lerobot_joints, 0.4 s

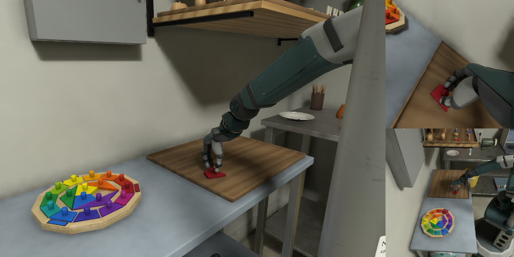R joints -18 -4 129 19 0, 473 146 39, -1 0 -100, 95 30 -1, 24, tips 15 27 125, 24 66 125, 6 66 125. Torso joints 395. Base. Camera -216 356 367, 94 -20 -28, -20 -98 1
{"j1.pos": -17.5, "j2.pos": -4.0, "j3.pos": 128.6, "j4.pos": 19.3, "j5.pos": 0.0, "grip.pos": 25, "thumb_x.pos": 15.2, "thumb_y.pos": 27.2, "thumb_z.pos": 124.8, "index_x.pos": 23.7, "index_y.pos": 66.2, "index_z.pos": 125.2, "middle_x.pos": 6.1, "middle_y.pos": 65.9, "middle_z.pos": 125.3, "t1.pos": 394.8, "forward.pos": 0.0, "left.pos": 0.0, "turn_left.pos": 0.0}

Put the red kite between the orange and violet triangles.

{"j1.pos": -17.6, "j2.pos": -3.4, "j3.pos": 129.4, "j4.pos": 17.9, "j5.pos": 0.1, "grip.pos": 18, "thumb_x.pos": 15.2, "thumb_y.pos": 33.2, "thumb_z.pos": 124.8, "index_x.pos": 23.7, "index_y.pos": 62.2, "index_z.pos": 125.2, "middle_x.pos": 6.1, "middle_y.pos": 60.9, "middle_z.pos": 125.3, "t1.pos": 394.8, "forward.pos": 0.0, "left.pos": 0.0, "turn_left.pos": 0.0}
